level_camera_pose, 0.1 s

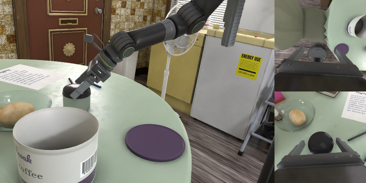R -171 312 734, -67 74 -8, -11 0 99, 110. L 167 42 267, 0 100 0, -72 0 69, 110. Camera 386, 4 39 92, 100 -10 0
R457578433433574492489500599110 L542510317500600500428500569110

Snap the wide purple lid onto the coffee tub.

R458576434432573491486499599110
